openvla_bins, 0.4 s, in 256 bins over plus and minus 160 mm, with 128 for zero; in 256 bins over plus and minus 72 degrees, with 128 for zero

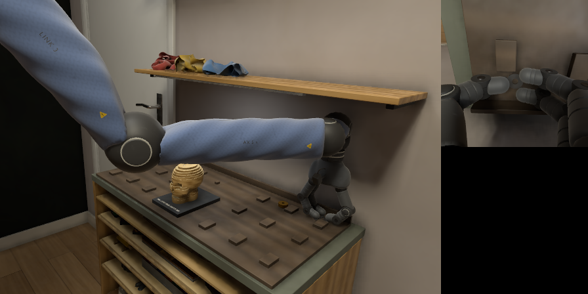R 289 200 881, -3 95 30, -69 -23 69, 11, tips 0 -19 159, 15 16 161, -15 13 160. Base. Camera 441, 4 -96 -28

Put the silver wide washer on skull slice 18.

128 117 124 128 128 128 0 128 128 128 128 128 128 128 128 128 128 128 128
